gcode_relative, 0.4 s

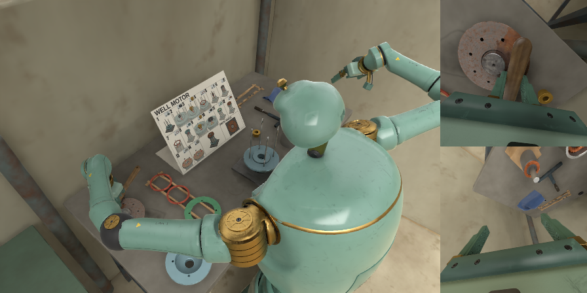R 341 -611 299, 55 -27 -79, 44 90 0, 110. L 600 393 47, 1 0 -100, 85 53 0, 29. Base. Camera -131 476 952, 55 -45 -70, -65 -76 -1

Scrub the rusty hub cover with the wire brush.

T2 G91 G1 X3.7 Y10.3 Z1.0 A0.2 B0.4 C16.0 S1.0
